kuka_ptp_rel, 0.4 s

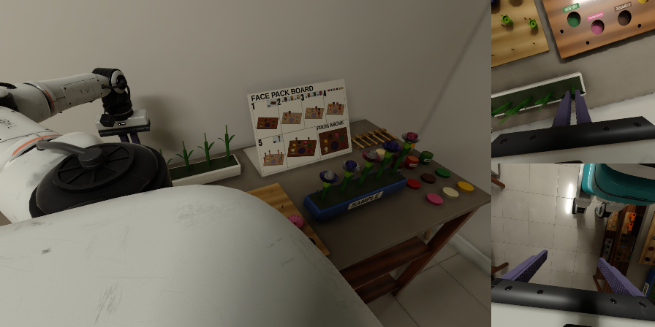R joints 99 42 -62 119 -65 115 -95, 331 -169 372, 0 0 -100, 0 100 0, 128. L joints 91 130 -101 72 -87 80 -155, -3 754 129, 0 0 -100, -99 10 0, 11. Torso joints 402. Base. Head 69 39. Camera 101 80 602, 28 72 -63, 93 -36 0

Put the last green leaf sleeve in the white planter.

L: PTP_REL {A1 1.27, A2 -0.56, A3 -3.06, A4 -0.88, A5 0.09, A6 -2.11, A7 -0.26}
L: GRIP(25.7)
